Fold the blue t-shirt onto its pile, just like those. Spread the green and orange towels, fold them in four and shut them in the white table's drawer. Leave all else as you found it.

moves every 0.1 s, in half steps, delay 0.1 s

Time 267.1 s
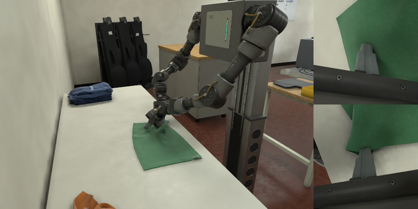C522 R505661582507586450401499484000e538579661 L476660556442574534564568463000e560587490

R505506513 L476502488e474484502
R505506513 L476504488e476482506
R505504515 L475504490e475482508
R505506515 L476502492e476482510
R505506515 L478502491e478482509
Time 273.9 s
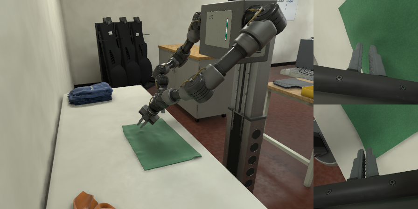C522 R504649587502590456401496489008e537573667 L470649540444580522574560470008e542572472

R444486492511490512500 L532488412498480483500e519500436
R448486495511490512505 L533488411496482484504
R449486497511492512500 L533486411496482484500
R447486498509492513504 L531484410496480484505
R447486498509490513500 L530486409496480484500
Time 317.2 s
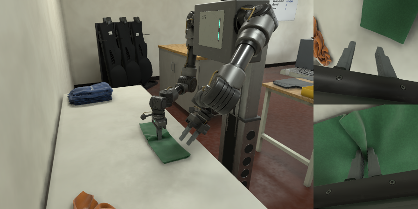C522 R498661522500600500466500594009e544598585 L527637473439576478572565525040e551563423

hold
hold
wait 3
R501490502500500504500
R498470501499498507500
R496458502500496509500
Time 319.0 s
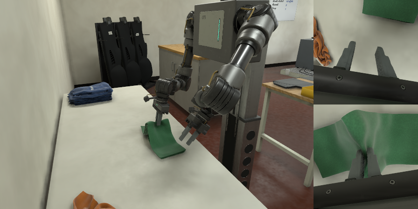C522 R496637522482598498460495592008e536598593 L527637474439576478572565525040e551563423

hold
hold
hold
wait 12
R492488502503490505500
R485474501505480511500
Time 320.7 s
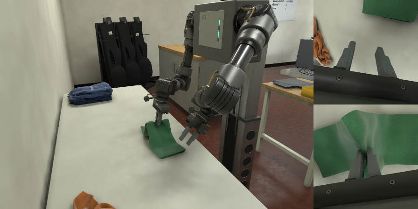C522 R496637522482598498460495591008e536598594 L527637473439576478572565525040e551563423

R482468500506478512500
R485468501505478511500
R484468499505476511500
R481468498505476513500
R481468498505478513500
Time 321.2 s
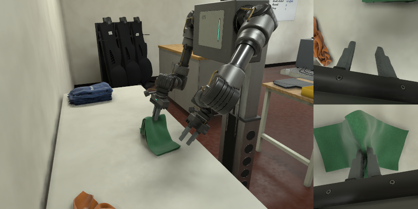C522 R492629522472596497443485581008e530597595 L527637474439576478572565525040e551563423

R482468500506478512500
R481468498506476512500
R483470497505476513500
R484470499505478513500
R483468497505478513500
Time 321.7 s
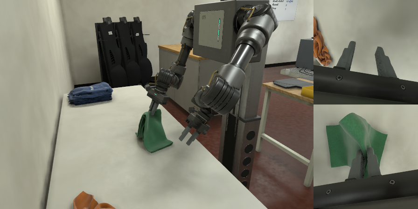C522 R487621521461592494430475567008e524595597 L527637473439576478572565525040e551563423

R485466497506478512500
R484466499506476512500
R477468507507478514500
R470472515510480515500
R464472518510480515500
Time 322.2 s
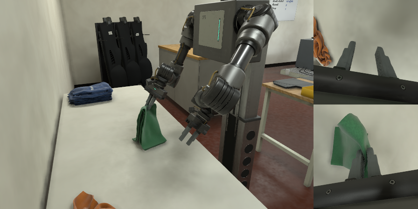C522 R482612522452587491422462551008e519593598 L527637473439576478572565525040e551563423

R463474516510480515500
R463474516511482517500
R465472515511482517500
R466472517511480517500
R468472516510480515500
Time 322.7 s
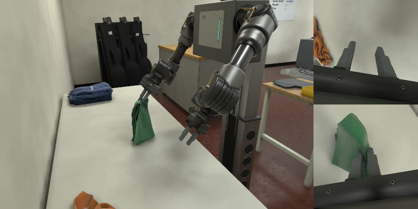C522 R472605526442581489422448533008e512590603 L527637473439576478572565525040e551563423

R466470517510480515500
R466470517513482516500
R464470518511482517500
R466472517511480517500
R466474517510480515500
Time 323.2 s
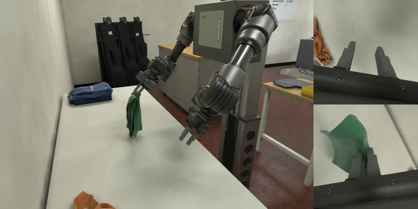C522 R464598530434574486425436516008e506586609 L527637474439576478572565525040e551563423

R466474522510482515500
R465480536507486514500
R463490555505490511500
R463496564504492507500
R466496565504494507500
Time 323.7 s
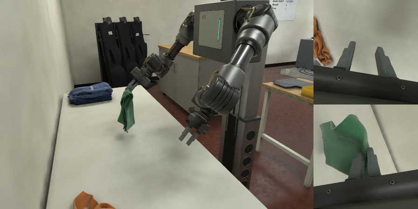C522 R454593540428566481432426500008e502581621 L527637473439576478572565525040e551563423

R467496566502494508500
R466496565502494508500
R464496566502494508500
R462492566505494509500e518478562
R460492567505494509500e527482558
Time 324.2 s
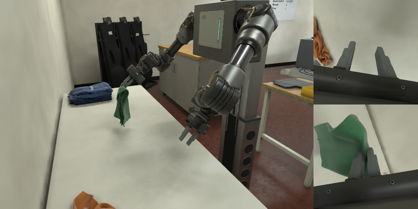C522 R444593557424562479437422496008e504576640 L527637473439576478572565525040e551563423

R464494566502494508500e515466564
R462486566503494510500e498446571
R464492566502494508500e506450564
R465496563504494507500
R463496564504494507500
